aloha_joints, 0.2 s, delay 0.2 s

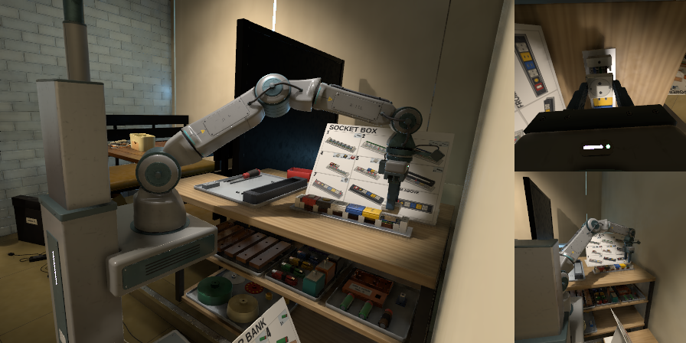R joints 34 51 -37 60 28 77 15, 466 -506 79, 0 0 -100, -99 -16 0, 48. Torso joints 462. Base. Camera -367 -729 323, 74 64 -22, 66 -75 5
[0.593, 0.887, -0.638, 1.050, 0.495, 1.339, 0.260, 0.44, 0.462, 0.000, 0.000, 0.000]

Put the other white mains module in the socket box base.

[0.591, 0.885, -0.638, 1.061, 0.496, 1.331, 0.260, 0.35, 0.462, 0.000, 0.000, 0.000]
